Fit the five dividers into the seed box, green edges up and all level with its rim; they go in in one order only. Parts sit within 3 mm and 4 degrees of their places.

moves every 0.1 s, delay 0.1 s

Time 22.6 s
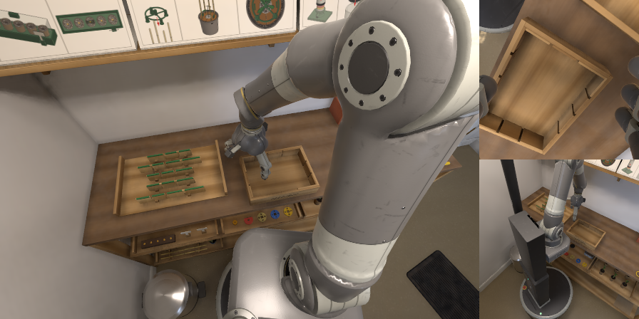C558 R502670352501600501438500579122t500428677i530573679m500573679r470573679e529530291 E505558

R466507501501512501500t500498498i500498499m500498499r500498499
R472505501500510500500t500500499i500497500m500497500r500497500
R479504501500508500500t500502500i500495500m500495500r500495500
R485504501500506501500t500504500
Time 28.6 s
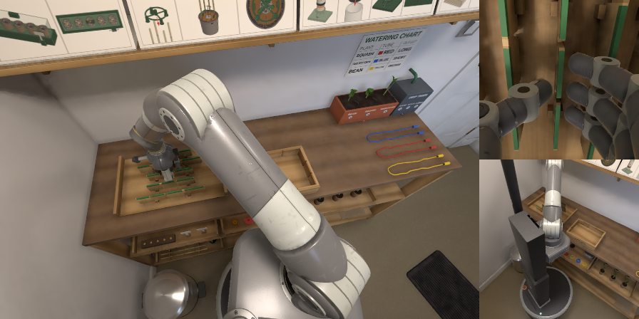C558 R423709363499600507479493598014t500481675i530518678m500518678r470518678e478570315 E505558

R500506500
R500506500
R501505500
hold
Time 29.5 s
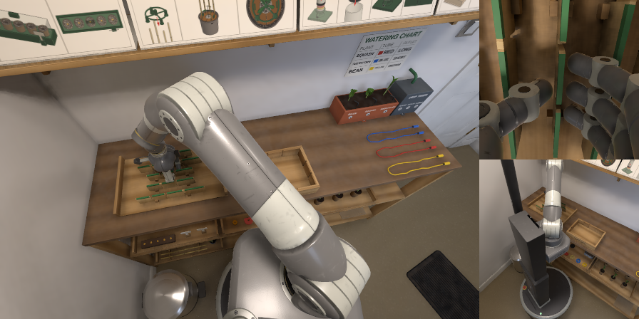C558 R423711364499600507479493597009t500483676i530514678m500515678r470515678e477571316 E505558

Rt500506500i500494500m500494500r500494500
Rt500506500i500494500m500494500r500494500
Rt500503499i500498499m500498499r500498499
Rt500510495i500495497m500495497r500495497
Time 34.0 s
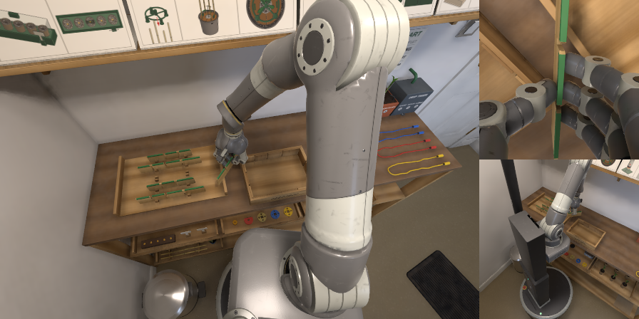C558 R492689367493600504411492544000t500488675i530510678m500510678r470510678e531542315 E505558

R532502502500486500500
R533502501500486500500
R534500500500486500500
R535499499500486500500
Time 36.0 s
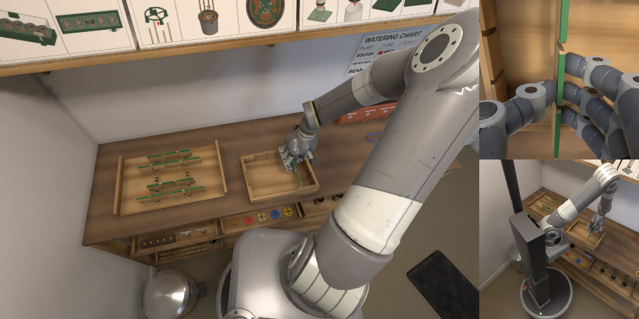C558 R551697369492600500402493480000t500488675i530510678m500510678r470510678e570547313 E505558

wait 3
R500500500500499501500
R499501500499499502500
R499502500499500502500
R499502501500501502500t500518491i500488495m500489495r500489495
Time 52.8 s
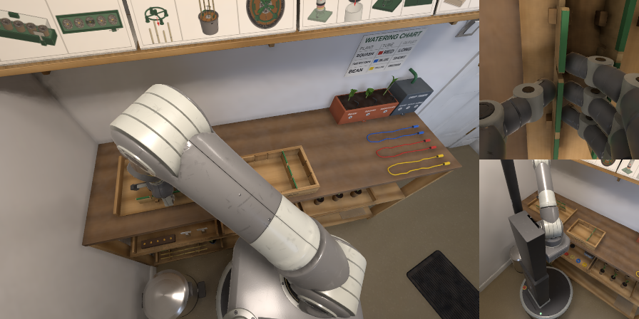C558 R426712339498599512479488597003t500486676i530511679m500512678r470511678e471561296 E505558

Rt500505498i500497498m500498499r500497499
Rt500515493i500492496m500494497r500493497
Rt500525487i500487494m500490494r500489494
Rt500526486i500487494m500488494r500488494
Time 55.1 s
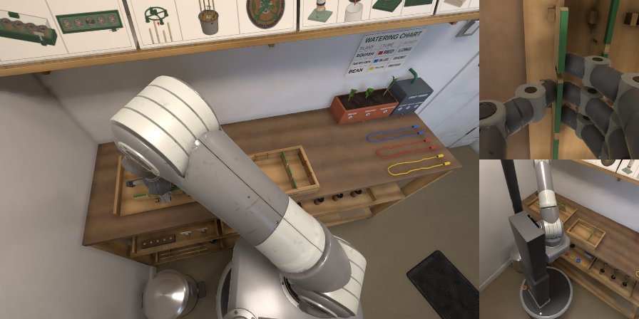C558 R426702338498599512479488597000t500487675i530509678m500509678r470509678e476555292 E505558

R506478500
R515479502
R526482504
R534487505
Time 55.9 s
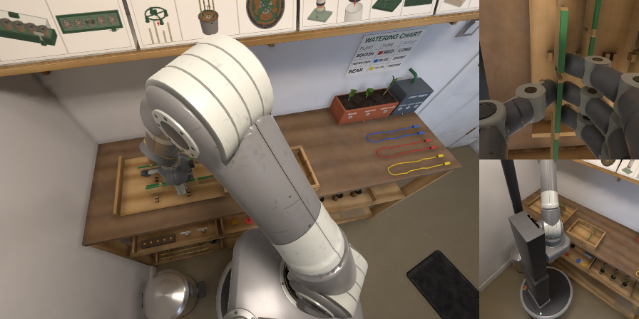C558 R447690341498599512479488597000t500487675i530509678m500509678r470509678e493542292 E505558

R536498504
R537499505
R539499505
R539497504
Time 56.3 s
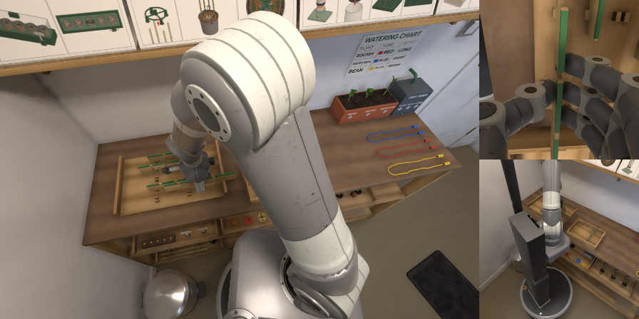C558 R464689344498599512479488597000t500487675i530509678m500509678r470509678e502538293 E505558

R538497504
R538498505
R537500507
R538500507
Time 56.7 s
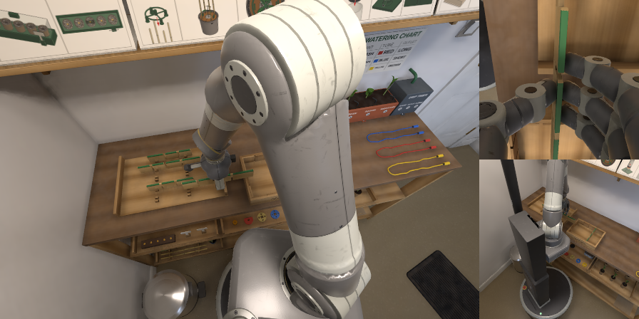C558 R481688346498599512479488597000t500487675i530509678m500509678r470509678e511535294 E505558

R539499506
R539499505
R538500505
R538501506
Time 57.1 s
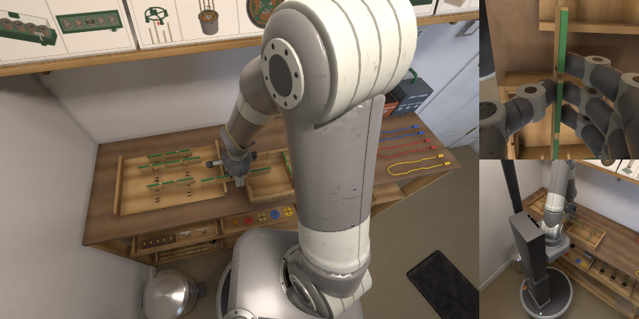C558 R500688349498599512479488597000t500487675i530509678m500509678r470509678e520533296 E505558

R539501506
R539499504
R539497504
R538497504
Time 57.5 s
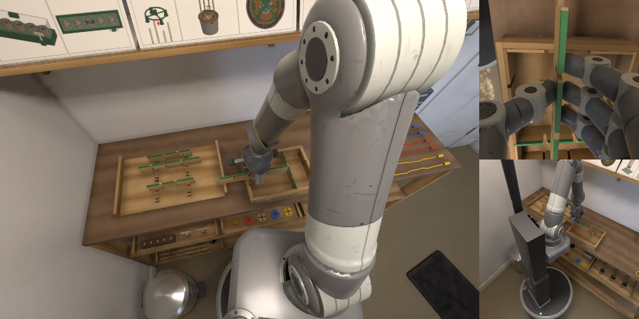C558 R515688351498599512479488597000t500487675i530509678m500509678r470509678e529532297 E505558

R537499504
R536503505
R533506505
R528507505
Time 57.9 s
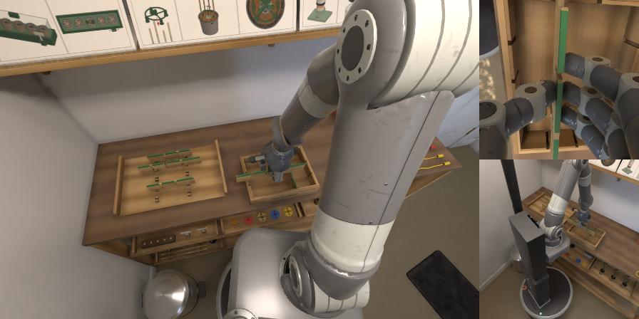C558 R532688353498599512479488597000t500487675i530509678m500509678r470509678e537533299 E505558

R524508504500500499500
R516511502
R507513501
R502512500
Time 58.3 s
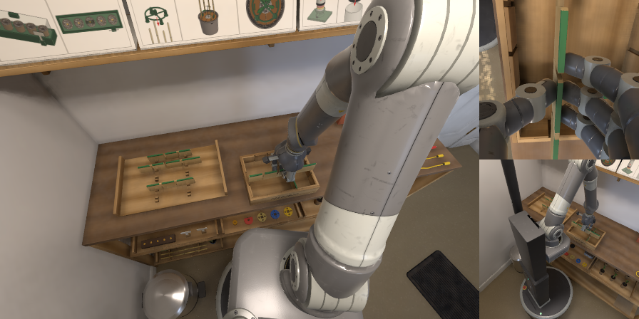C558 R541693354498599511479489597000t500487675i530509678m500509678r470509678e541535304 E505558

R500509499
R500505499
hold
hold
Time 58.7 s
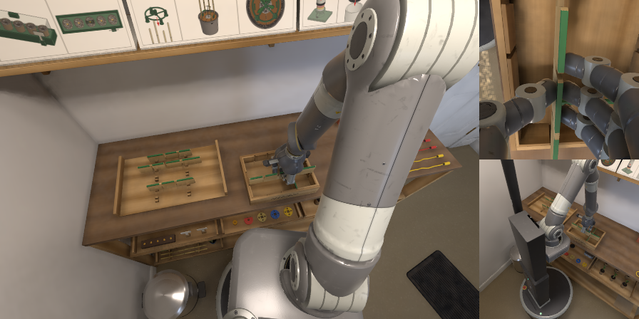C558 R541696354499599512479488597000t500487675i530509678m500509678r470509678e541537307 E505558

hold
Ri500487495m500487494r500486493
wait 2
R500501501
R500502501
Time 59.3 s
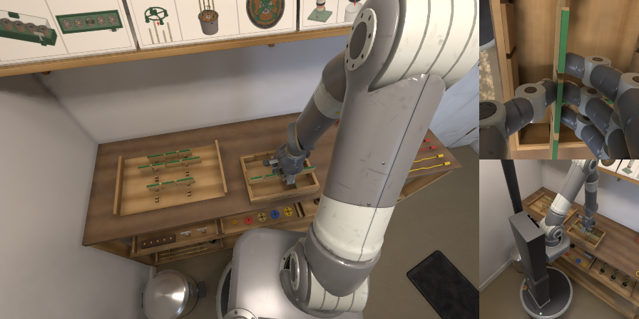C558 R541696354499599512479488597000t500487675i530510678m500509678r470509677e541537307 E505558

R500503501500500501500
R500503501
R501503500
R500503500
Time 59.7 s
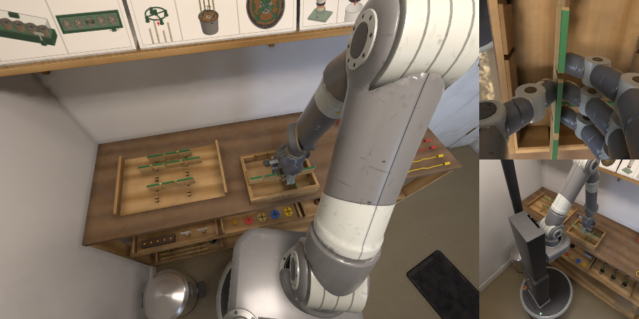C558 R541698355498599512479488597000t500487675i530510678m500509678r470509677e542538309 E505558

R499503500
R500502500
hold
hold
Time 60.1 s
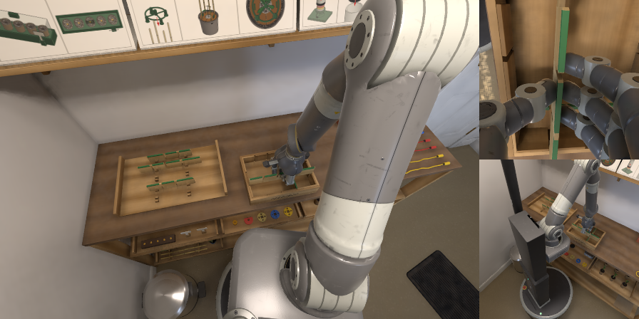C558 R541699355498599512479488597000t500487675i530510678m500509678r470509677e542538309 E505558

hold
R500501499
hold
R500501500500499500500
R501501500
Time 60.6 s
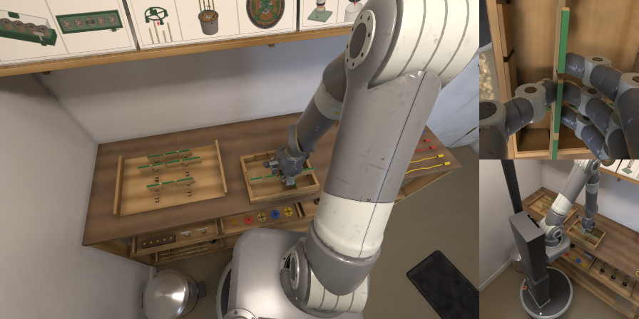C558 R541699354498599512479488597000t500487675i530510678m500509678r470509677e543539310 E505558

hold
hold
hold
R501500500500499500500
R501500500499499500500
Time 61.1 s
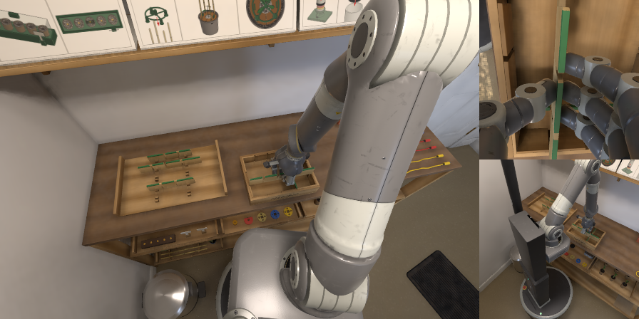C558 R541699354497599512478488597000t500487675i530510678m500509678r470509677e544539310 E505558

hold
Ri500486494r500487494
R500501500
hold
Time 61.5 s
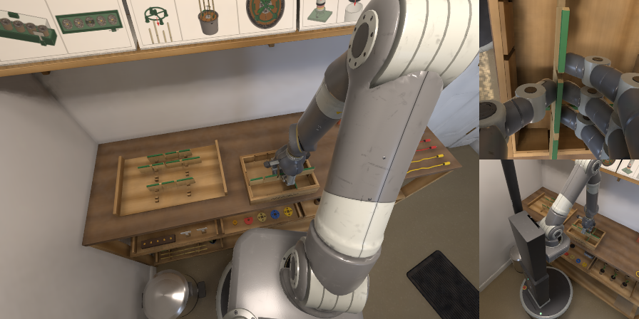C558 R541699354497599511478489597000t500487675i530510678m500509678r470509677e543539310 E505558

hold
hold
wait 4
R500501499
R500502499
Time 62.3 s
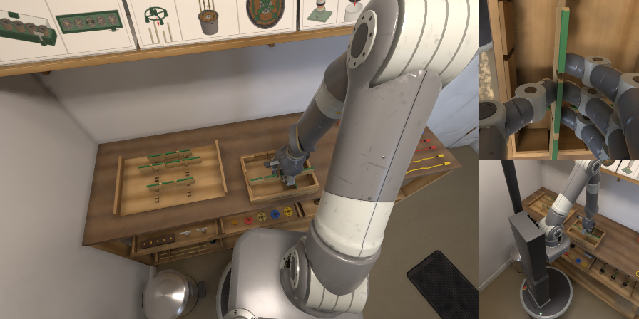C558 R541700355497599511478489597000t500487675i530510678m500509678r470509677e543539310 E505558

R500503500
R500503500
R499503500
R499504500
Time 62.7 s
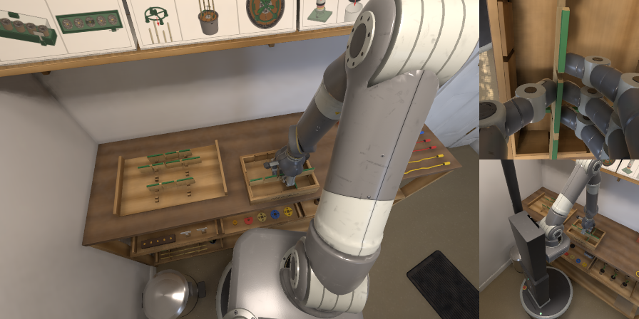C558 R541701354497599511478489597000t500487675i530510678m500509678r470509677e543540312 E505558

R500504500
R501504500
R501504500
R500504500
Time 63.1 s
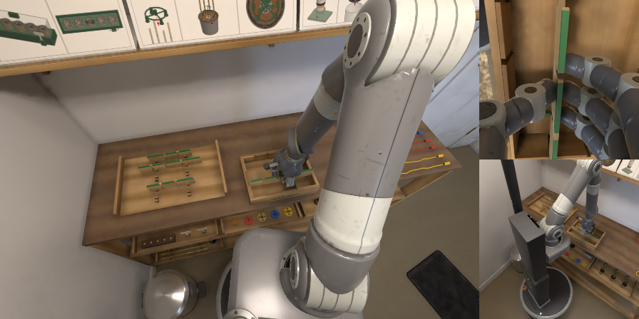C558 R541703354497599511478489597000t500487675i530510678m500509678r470509677e544541314 E505558

R500503500
R500503500
R500504500
R500504500
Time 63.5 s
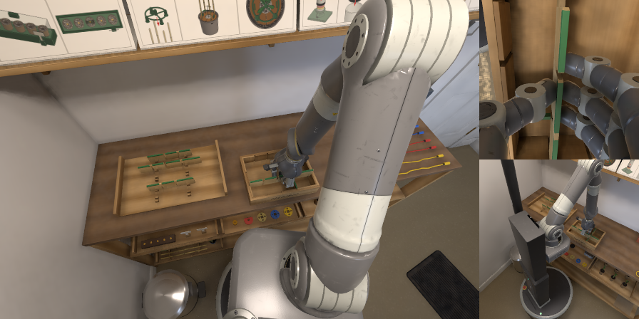C558 R541705355497599511478489597000t500487675i530510678m500509678r470509677e544542315 E505558

R500503500
R500502500
R500503500
R500504500
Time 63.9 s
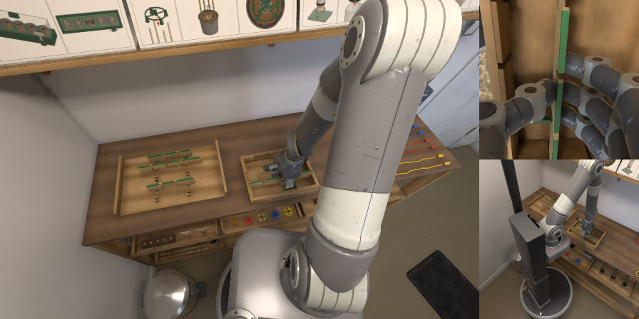C558 R541706355497599511478489597000t500487675i530510678m500509678r470509677e544543317 E505558

R500504501
R500504501
R500504500t500524488r500488495
R499504500
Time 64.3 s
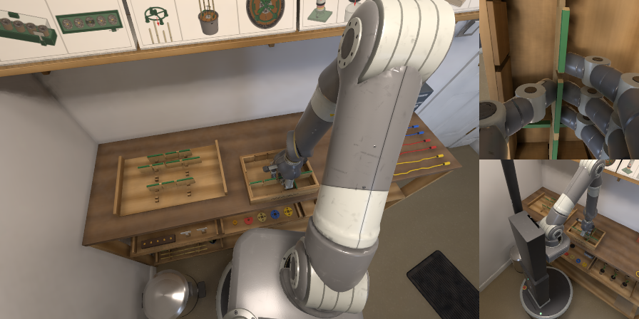C558 R541708355497599511478489597000t500487675i530510678m500509678r470509677e544545318 E505558

R499504500
R500504499
R500504499
R500504499
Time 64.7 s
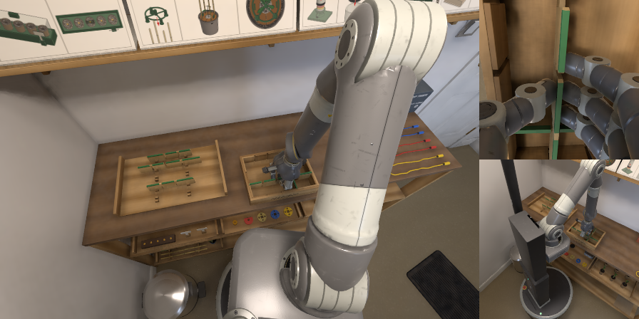C558 R541710354498599511478489597000t500487675i530510678m500509678r470509678e544546320 E505558

R500503500
R500502500
R500503500
R501503500
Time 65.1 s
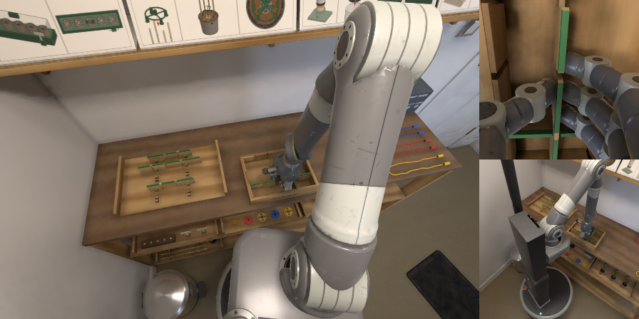C558 R541712354497599511478489597000t500487675i530510678m500509678r470509678e544547321 E505558

hold
R500500500
hold
hold
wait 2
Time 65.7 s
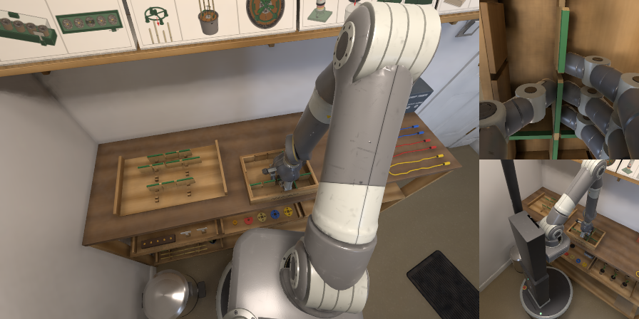C558 R541712355497599511478489597002t500486676i530511678m500511678r470511678e544547321 E505558

hold
Rt500515493i500491496m500492496r500493497
Rt500503499i500498499m500499499r500499499
Rt500499500i500501500m500501500r500501500
Rt500498500i500502500m500502500r500502500
Rt500497500i500503500m500503500r500503500
Rt500495500i500507500m500506500r500506500
Rt500494500i500506500
Rt500497500i500504500
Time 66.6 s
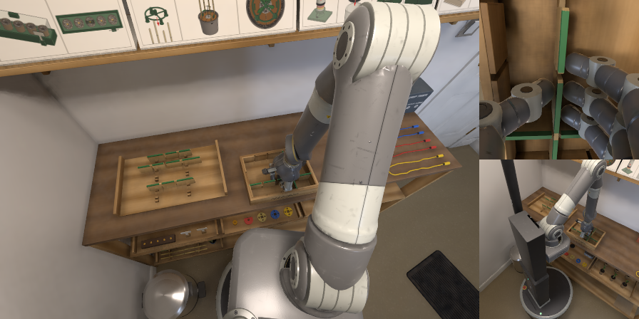C558 R541712354497599511478489597011t500481676i530517678m500516678r470515678e544547321 E505558

Rr500502500
hold
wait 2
R500496500
R501491501
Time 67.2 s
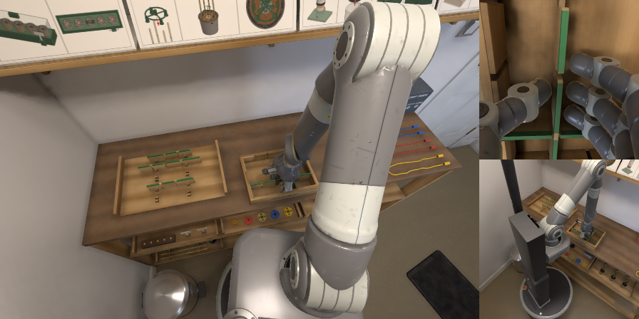C558 R541711354497599511478489597014t500480676i530518678m500517678r470517678e544547321 E505558

R501487501
R500486500
R499487500
R499490500
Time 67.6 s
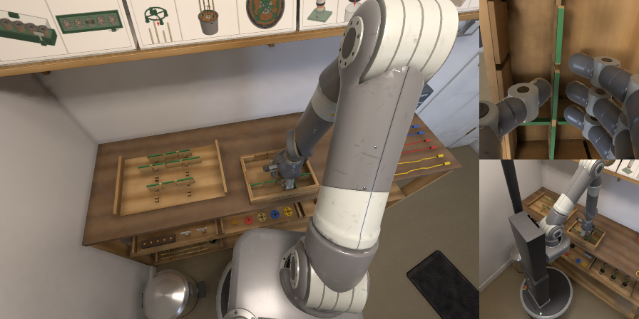C558 R541705355497599511478489597014t500480676i530518678m500517678r470517678e544543316 E505558

R500494500
hold
hold
hold
R496497501
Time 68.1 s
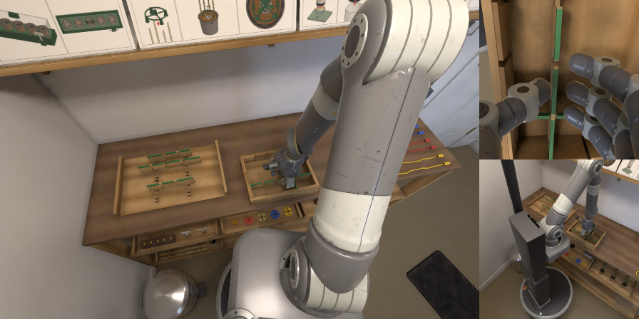C558 R541704355497599511478489597014t500480676i530518678m500517678r470517678e544542314 E505558

R490493502
R485489504
R481487505
R474488506
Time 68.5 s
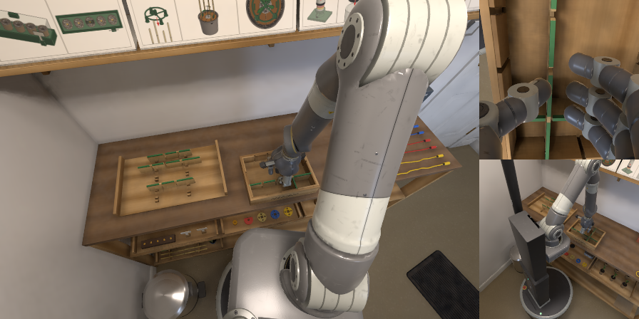C558 R536700356497599511478489597014t500480676i530518678m500517678r470517678e539539311 E505558

R467489507
R461494508
R458498510
R457500512501500500500
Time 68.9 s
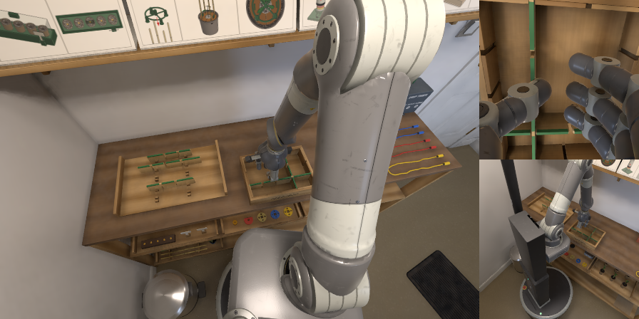C558 R521696359498599511478489597014t500480676i530518678m500517678r470517678e528539310 E505558

R456500512
R456500511
R455500512
R456501513
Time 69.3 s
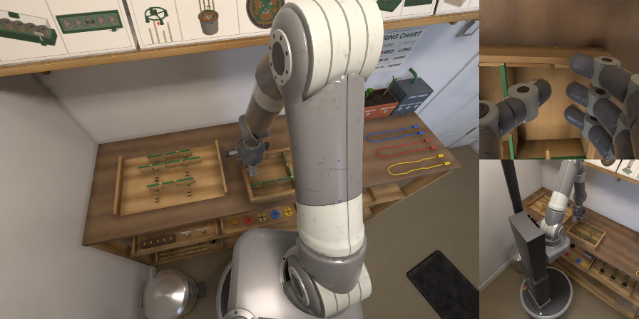C558 R501697365498599511478489597014t500480676i530518678m500517678r470517678e515542310 E505558

R458501512
R457501510
R455500509501501500500
R456499510
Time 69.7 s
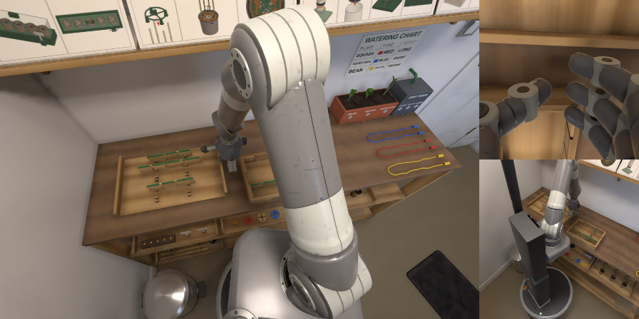C558 R481697370498599511478489597014t500480676i530518678m500517678r470517678e503547311 E505558

R457499510
R457500510
R455500510
R455500511
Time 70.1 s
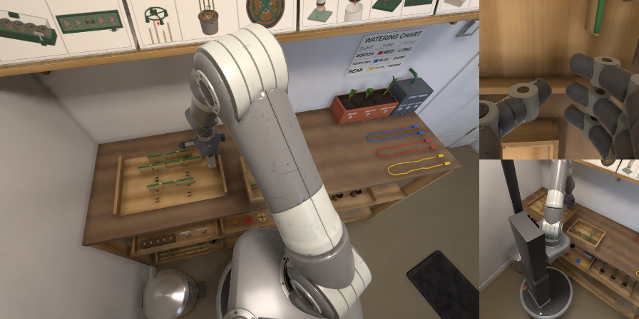C558 R461697374498599512479488597014t500480676i530518678m500517678r470517678e493553311 E505558

R456501512
R457500512
R457500511
R457500511
